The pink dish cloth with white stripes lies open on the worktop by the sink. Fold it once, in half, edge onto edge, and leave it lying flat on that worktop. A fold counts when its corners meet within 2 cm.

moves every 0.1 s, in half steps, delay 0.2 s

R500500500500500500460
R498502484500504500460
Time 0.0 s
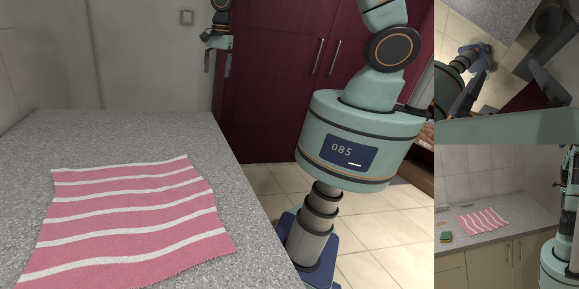C528 R504542472500600500415500553080e574419457

R494506460500508500460
R487510426500514500500
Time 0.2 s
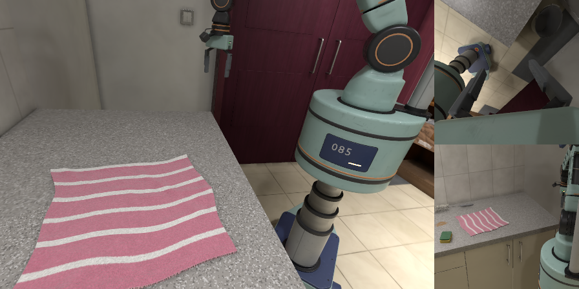C528 R504542472500600500415500553080e573419456

R481514398500518500470
R477518380500522500500
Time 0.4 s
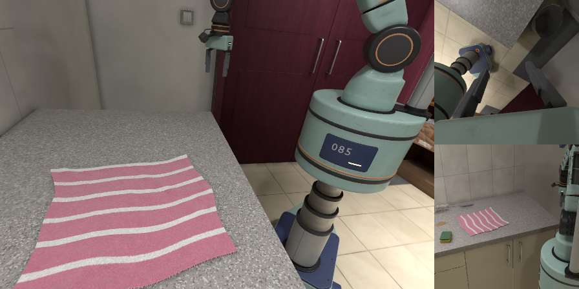C528 R503542467500600500417500556041e572419454

R475520370500524500500
R473522364500524500500
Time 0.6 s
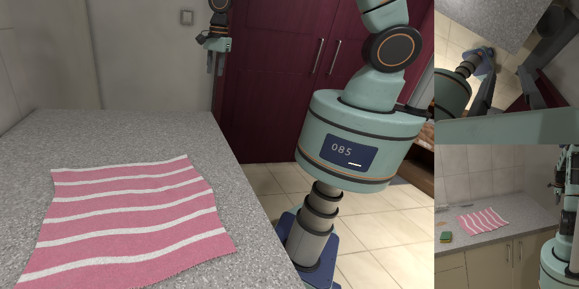C528 R501544458500600500420500560036e571420450

R473524362500526500500
R475526362500526500500
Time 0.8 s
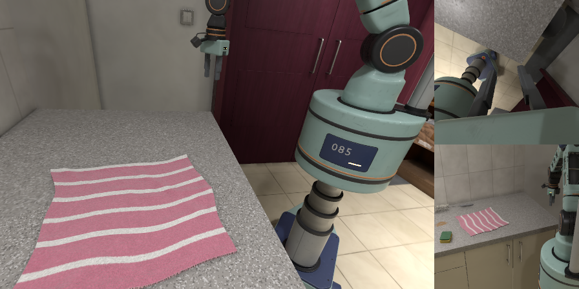C528 R499545448500600500425500566036e568421445

R475526362500526500500
R475528364500526500500
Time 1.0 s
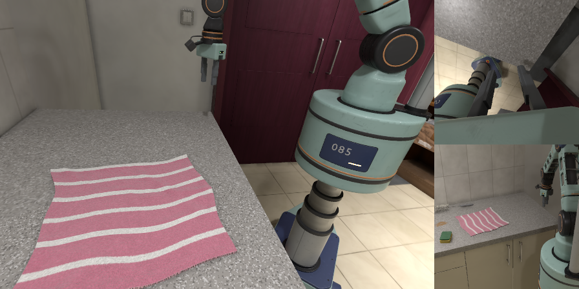C528 R497547437500600500430500571036e565422439

R475528364500526500500
R475532366500526500500
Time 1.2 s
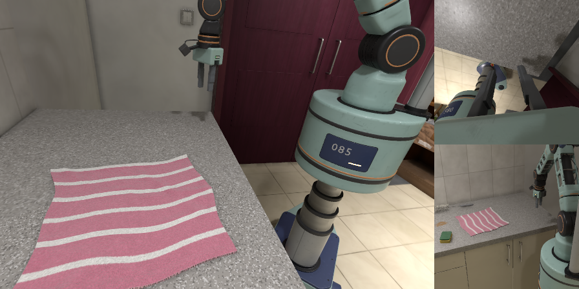C528 R494550426500600500435500576036e563424433

R475532364498524502500
R475536366498524502500
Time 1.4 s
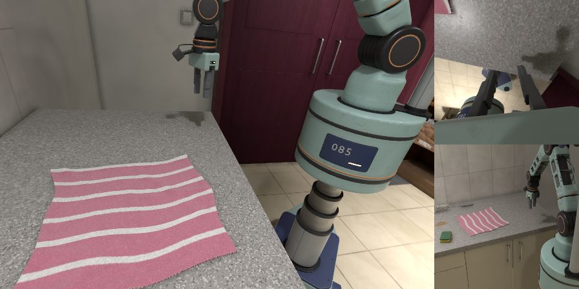C528 R492552415501600500440500580036e560427427

R475540368500524502500
R477546372500526500500
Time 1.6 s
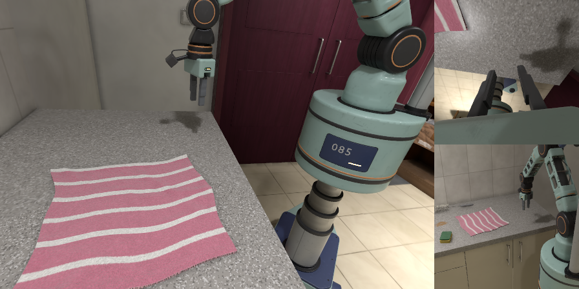C528 R490555405500600500446500584036e558430420

R479554380500524500500
R481558400500522500500
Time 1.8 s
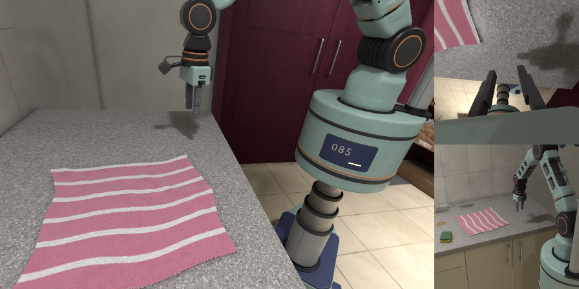C528 R488558394500600500452500588036e555434414

R487560426500518500500
R492548454500514500500
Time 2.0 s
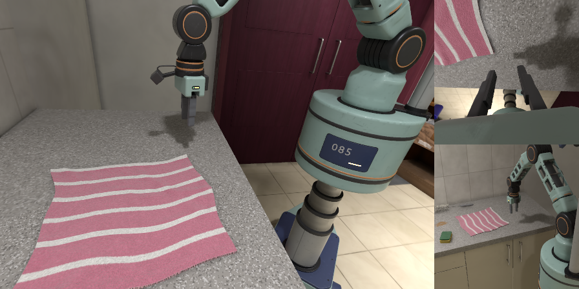C528 R486563386500600500458500591036e553439408

R496530478
R498512492
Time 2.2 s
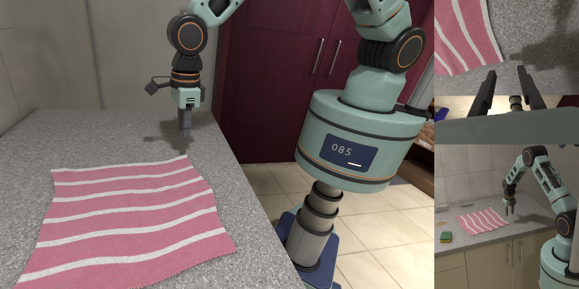C528 R486568381501600501462500592036e551443404

R500502498498500502500
hold
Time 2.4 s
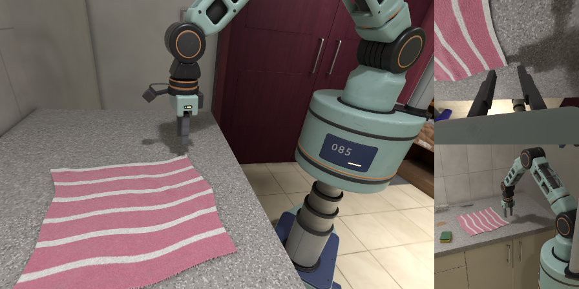C528 R485569380501600501463500593036e550445403

hold
hold
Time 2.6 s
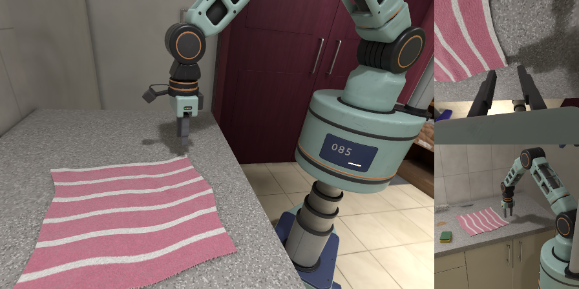C528 R485569380500600500463500593036e550444403

hold
R500504500
R500524502
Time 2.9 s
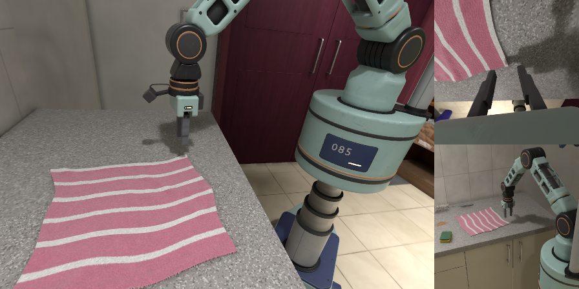C528 R485569380500600500463500593036e550444403

R500546504
R500566506
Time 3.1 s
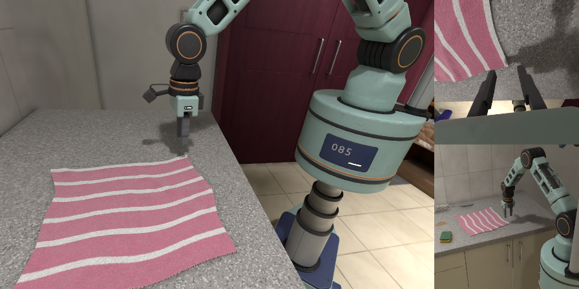C528 R485570380500600500463500593036e550445403

R498570504
R500562504
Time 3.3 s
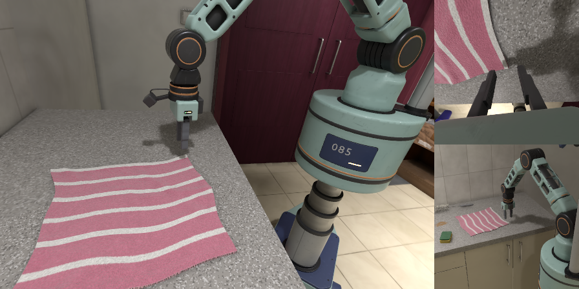C528 R485575380500600500463500593036e548448403

R500548502
R500530500
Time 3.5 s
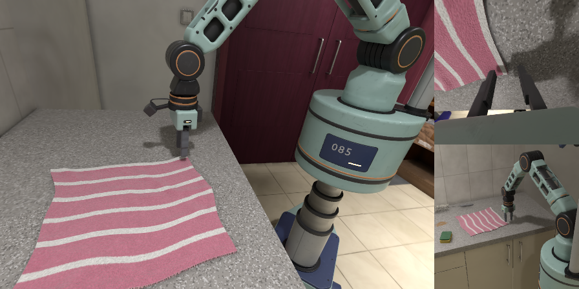C528 R485580380500600500463500593036e546451402

hold
hold
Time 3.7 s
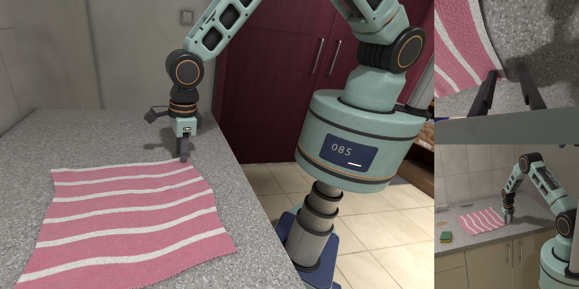C528 R485582380500600499463501593035e545453402

hold
R504514496502500500485
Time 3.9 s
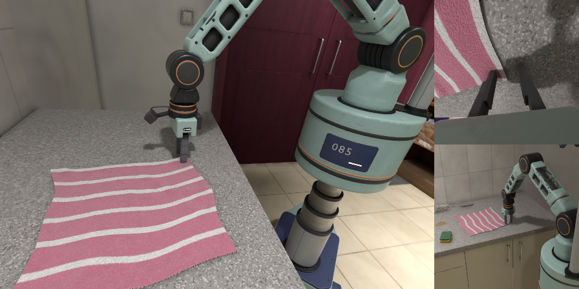C528 R485582380500600499463501593035e545453402

R506516490
R506516488
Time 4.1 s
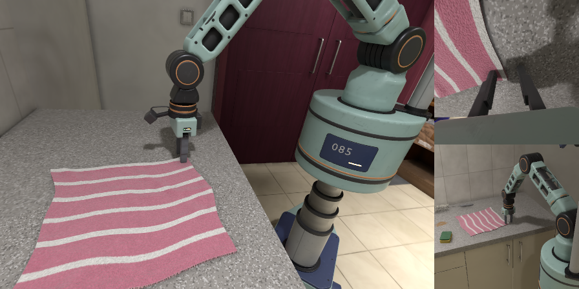C528 R485582380500600499463501593035e545453402

hold
hold
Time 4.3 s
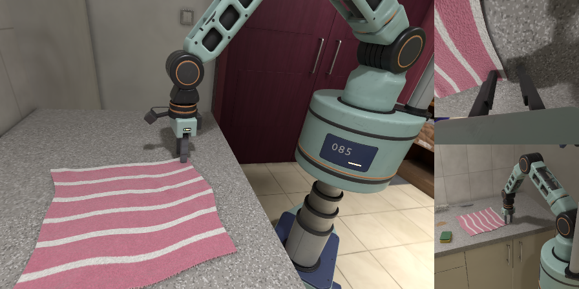C528 R486583379500600499463501593025e545453402

hold
hold
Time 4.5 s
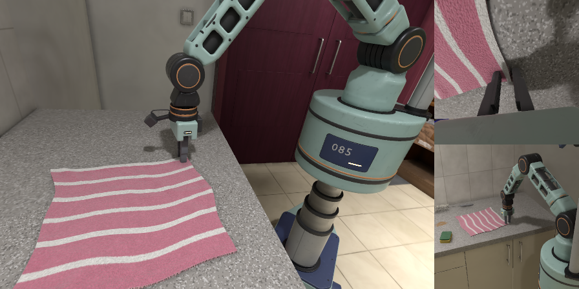C528 R486584378500600499463501593019e545454401

hold
hold
R504512494502500500491
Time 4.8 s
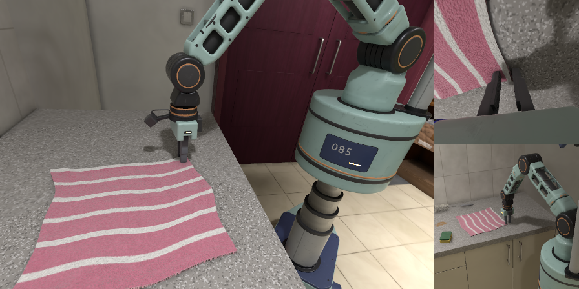C528 R486584378500600499463501593019e545454401

R506516488502500500491
R506516486502500500491
hold
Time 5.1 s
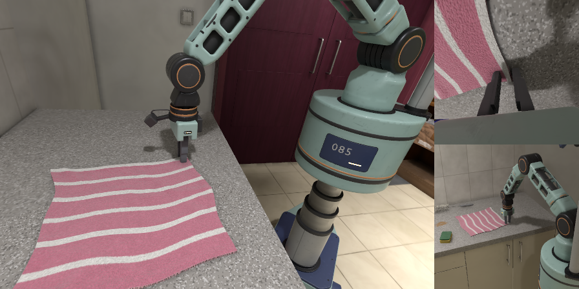C528 R486584378500600500463500593018e545454400

R504510496500500500495
hold
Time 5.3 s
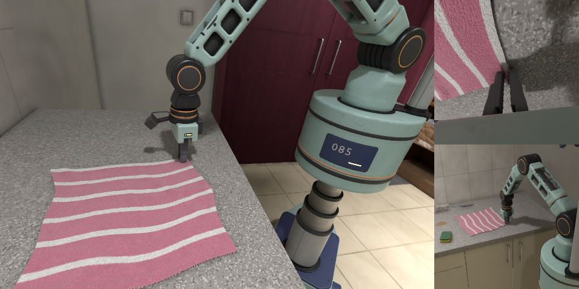C528 R486584377500600500463500593009e545454399

hold
hold
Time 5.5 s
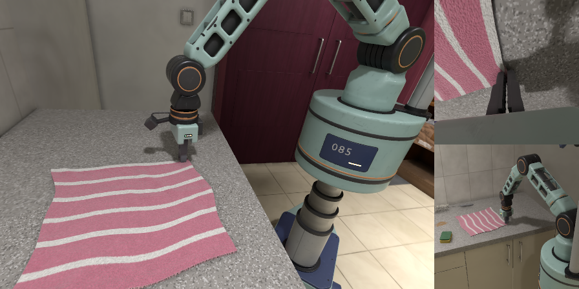C528 R486585377500600500463500593003e545454400

hold
R502508500500500500490
hold
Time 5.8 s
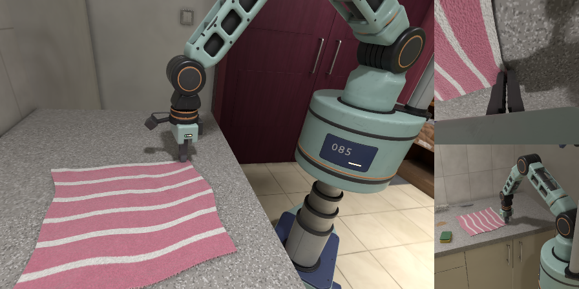C528 R486585377500600500463500593003e545454400

hold
hold
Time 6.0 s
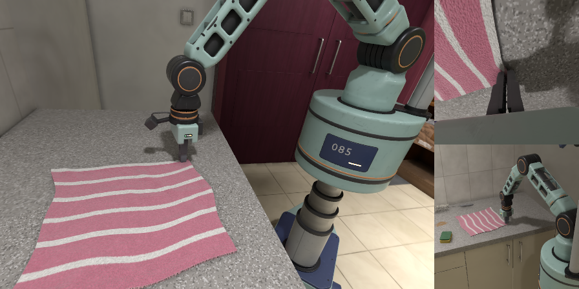C528 R486585377500600500463500593003e545454400

R500486490
R496462480
R490436462
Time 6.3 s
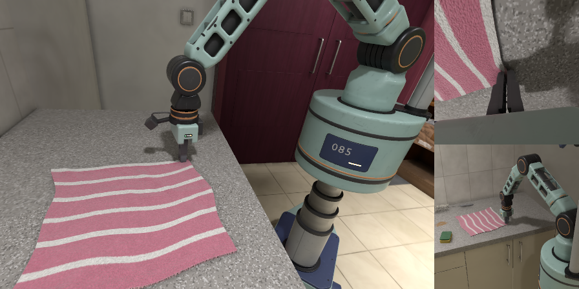C528 R486585377500600499463500593002e545454400

R486416448
R483412434502500500500
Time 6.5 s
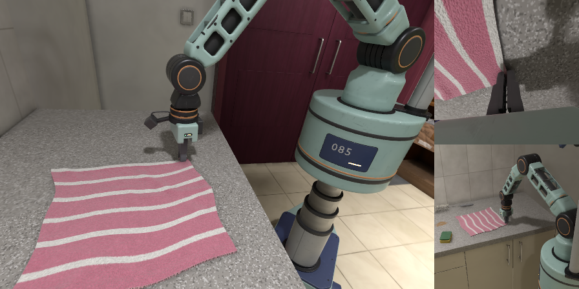C528 R486582375500600500463500593002e547452399

R483416420
R485428410510500502500
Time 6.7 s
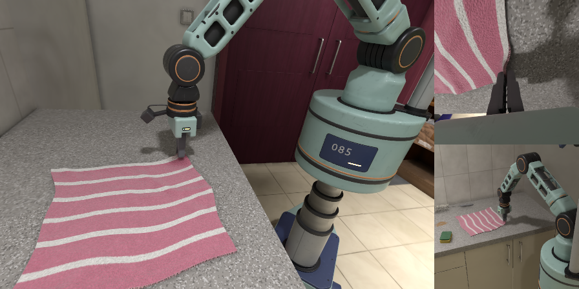C528 R485575371500600500463500593002e549450397

R487440404516500506500
R491454400522500510500
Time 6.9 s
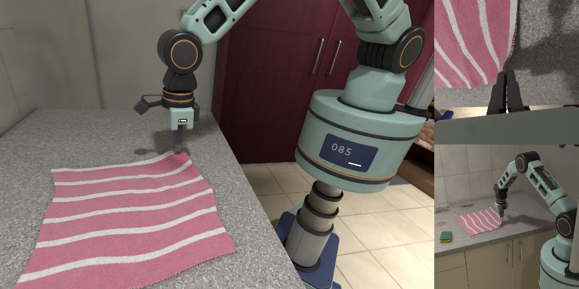C528 R483569365500600500463500593002e551450394

R497466396526500512500
R507482394526500512500
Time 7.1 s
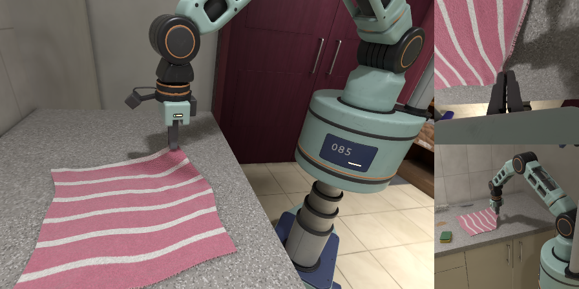C528 R482564357499600505463495593002e553451387

R515496392526500512500
R523512392524500510500
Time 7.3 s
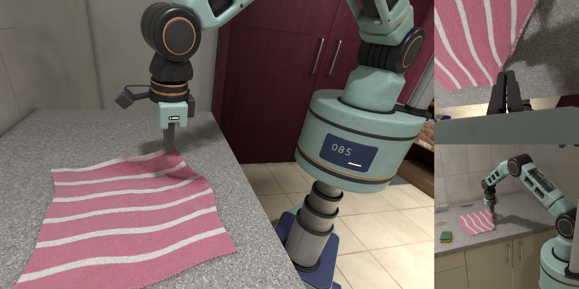C528 R482562349496599512463487592002e556455380

R529522396522500510500
R537528400518500508500
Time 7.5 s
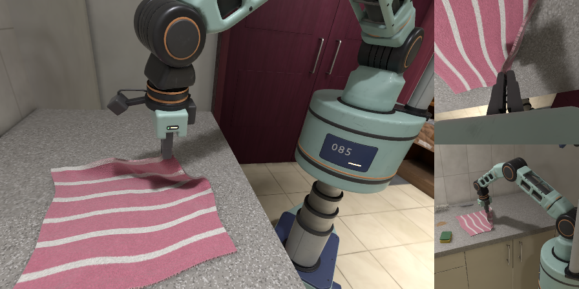C528 R483561340493598519464480591002e559461372

R549530406516500508500
R567528419512500506500
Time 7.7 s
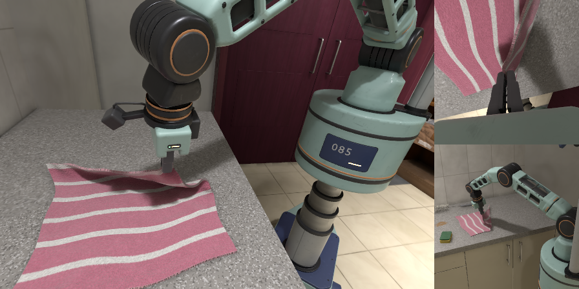C528 R485563332491596525464474590002e561467366

R585528435
R598526453506500502500
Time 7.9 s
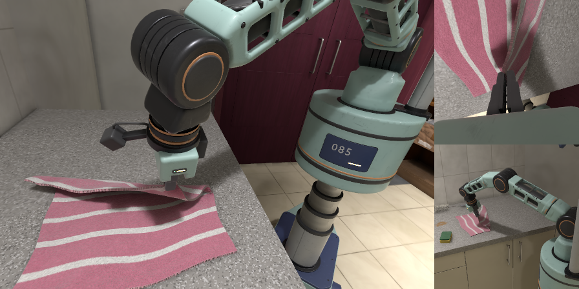C528 R489566324489595529465469588002e564472361

R602526467
R594524479
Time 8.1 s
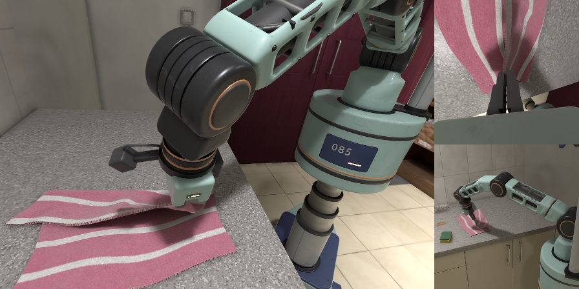C528 R495568319488594531465467588002e568472358

R578520489e538468488
R552510498
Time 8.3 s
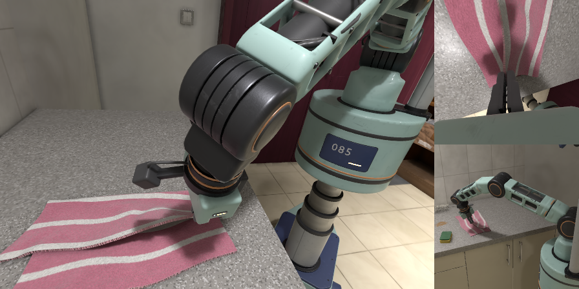C528 R503570317487594532465466587002e572470355

hold
hold
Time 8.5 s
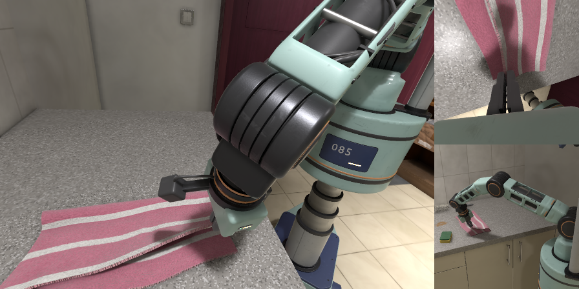C528 R510572316487594532465466587002e575467354

hold
hold
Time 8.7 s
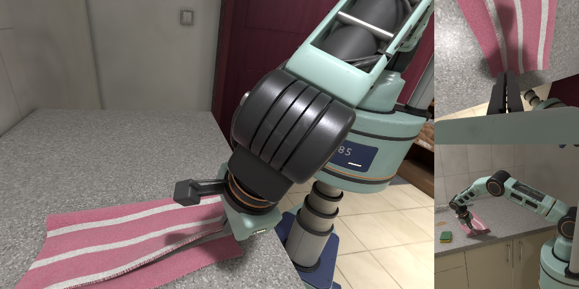C528 R512572316488594532465466587002e575466354

hold
R500500500
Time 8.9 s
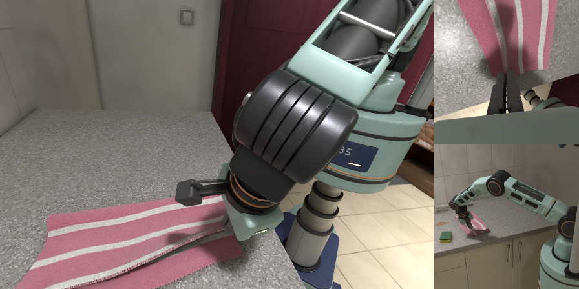C528 R512572316488594532465466587002e575466355

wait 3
R512518498
R522536496
R526552494
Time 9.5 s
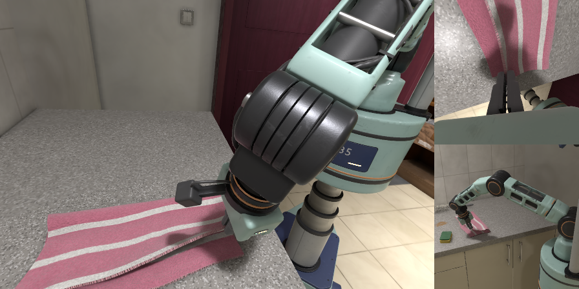C528 R512572316488594532465466587002e575467354

R520550494
R512536496
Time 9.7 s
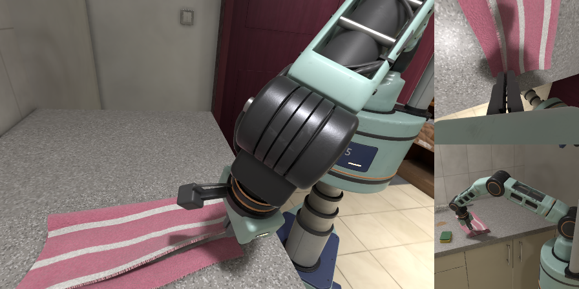C528 R514575315488594532465466587002e576468353

hold
hold
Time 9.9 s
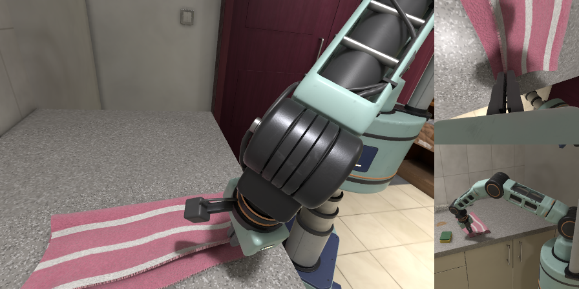C528 R515580315488594532465466587002e576471352

hold
R500500500
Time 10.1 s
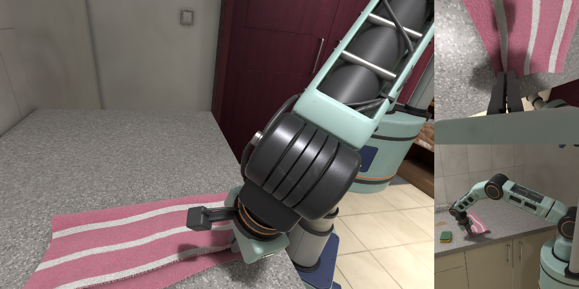C528 R515581314488594532465466587002e576471352

hold
R500498500500500500531
R500494500
